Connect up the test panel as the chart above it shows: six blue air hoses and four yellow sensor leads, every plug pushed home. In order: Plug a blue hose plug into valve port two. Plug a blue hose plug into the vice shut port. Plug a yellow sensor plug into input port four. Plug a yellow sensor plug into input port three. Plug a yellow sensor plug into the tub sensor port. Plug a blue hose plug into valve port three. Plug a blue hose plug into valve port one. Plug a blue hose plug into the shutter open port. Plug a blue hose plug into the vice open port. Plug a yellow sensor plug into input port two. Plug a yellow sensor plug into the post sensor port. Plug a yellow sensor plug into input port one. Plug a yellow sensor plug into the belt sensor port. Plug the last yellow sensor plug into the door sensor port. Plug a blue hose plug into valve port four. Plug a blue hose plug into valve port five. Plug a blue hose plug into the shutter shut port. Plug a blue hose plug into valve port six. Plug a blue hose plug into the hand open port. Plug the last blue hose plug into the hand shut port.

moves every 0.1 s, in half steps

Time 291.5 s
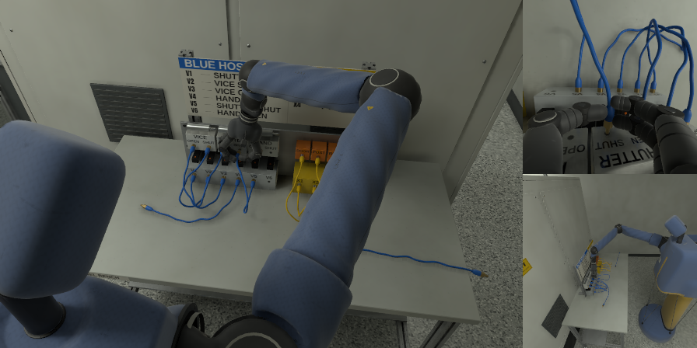C545 R481731502476597503404476511005t500485657i515510662m485514660e565612416

R499496507
R499496507
R499498507t500513493i500485491m500487493
R498498505t500515491i500484490m500485492
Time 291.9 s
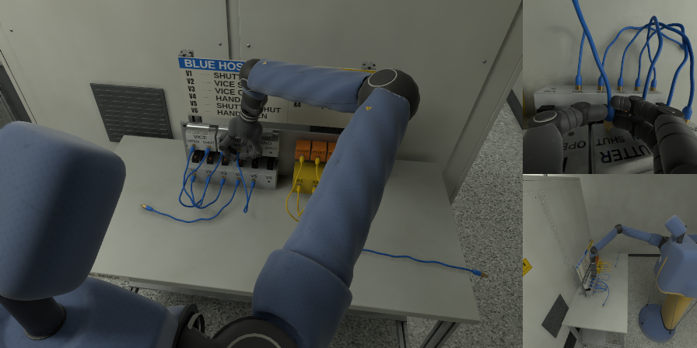C545 R481731503476597503404476510005t500485657i515510662m485514660e565612417

Rt500517490i500482489m500484491
Ri500482488m500483490
Rt500518489
Ri500482488
R497496504
R499496510
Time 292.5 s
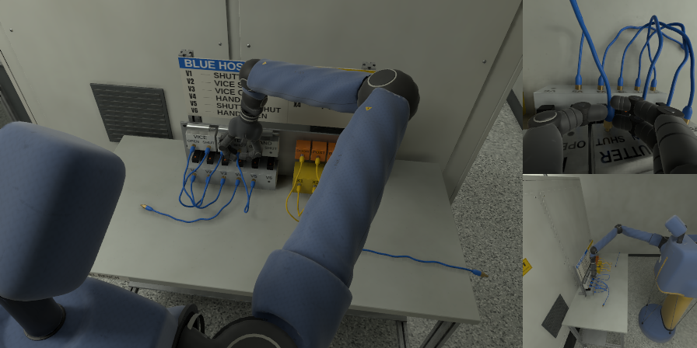C545 R481731504476597503403476510004t500485657i515509661m485514660e564612417

R500496513
R501496515
R501496518
R501496522
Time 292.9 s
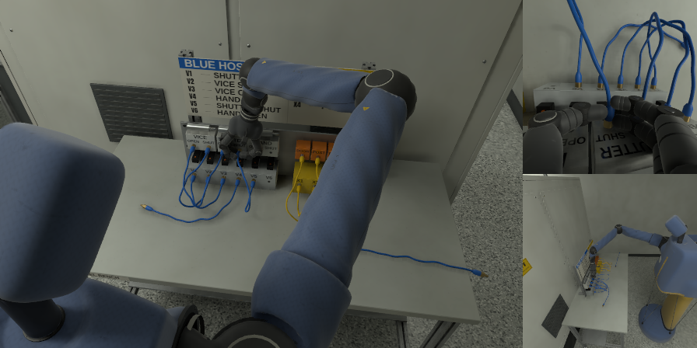C545 R481731506476597503404476510004t500485657i515509661m485514660e563613417

R502498520
hold
hold
hold
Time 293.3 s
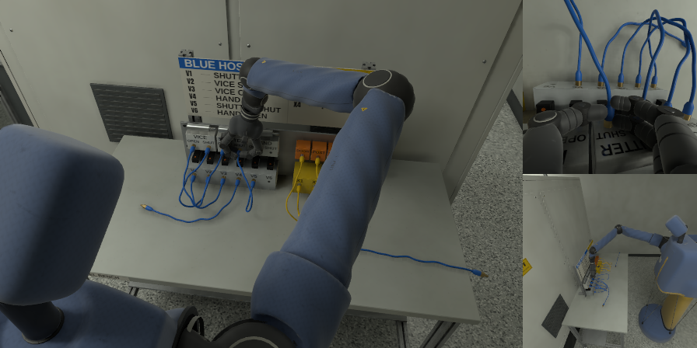C545 R481731506476597503403476510004t500485657i515509661m485514660e562613418

hold
hold
R499496510
R499496503e497492499
R497496499e497492499
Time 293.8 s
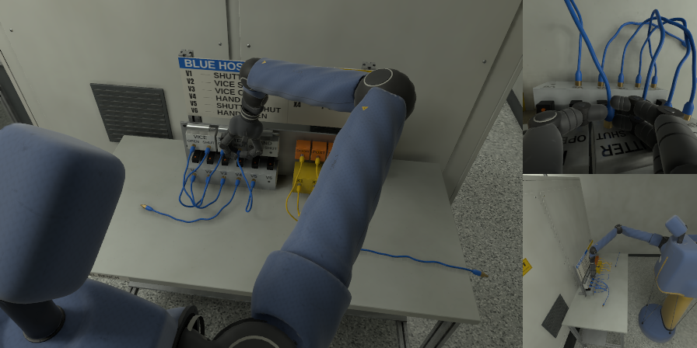C545 R481731506476597503404476510004t500485657i515509661m485514660e563612418

R497496495e498500501
R497496495e499508503
hold
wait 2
Rt500516491i500484490m500486492
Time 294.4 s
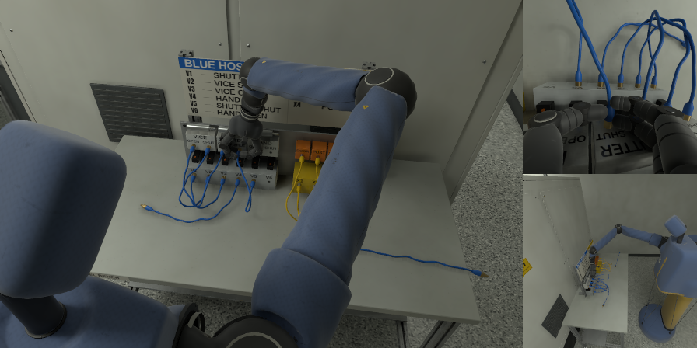C545 R481731506476597503403476510004t500485657i515509661m485514660e563612417

Rt500507496i500495494m500494496
Rt500496501i500508498m500504499
Rt500492502i500512499m500507500
Rt500491502i500512499m500508500
Rt500492501i500508500
